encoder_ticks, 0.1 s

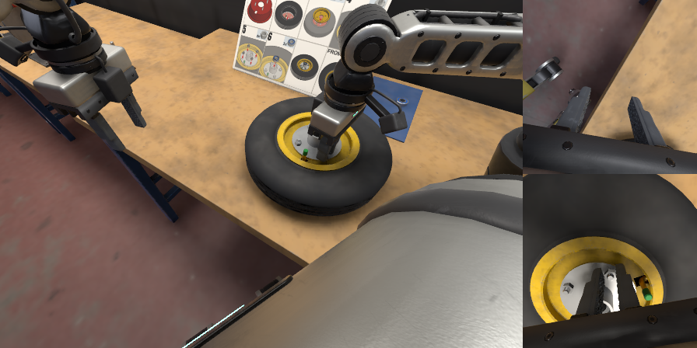R joints 68 86 -70 137 88 -90 -145, 284 -307 86, 0 0 -100, -28 96 0, 17. L joints 101 13 -95 81 -79 89 -71, 466 11 152, 0 0 -100, 65 -76 0, 50. Torso joints 352. Base. Head -32 54. Camera 102 -39 415, 50 -31 -81, -53 -85 0
2818,3029,1253,3612,3045,1026,394,17,3199,2195,967,2974,1150,3065,1235,50,352,0,0,2048,1685,2663

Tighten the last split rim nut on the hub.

2808,3030,1263,3616,3040,1027,675,0,3199,2195,967,2974,1150,3065,1235,50,352,0,0,2048,1685,2663
